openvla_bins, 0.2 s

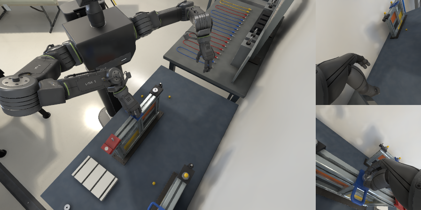R -109 28 786, -2 51 86, 73 59 -34, 19, tips 10 33 104, 20 63 108, 3 64 110, -9 34 56, -18 33 50. L 223 -201 850, -3 51 86, -43 -78 45, 62, tips 13 -2 104, 20 -76 105, 5 -77 105, -8 -33 56, -18 -33 50. Base. Camera 965, 2 -51 -86

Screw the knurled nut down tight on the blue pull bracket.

129 127 129 127 145 157 11 128 128 128 128 128 128 128 128 128 128 128 128 128 128 128 128 128 128 128 128 128 196 128 128 128 128 128 128 128 128 128 128 128 128 128 128 128 128 128 128
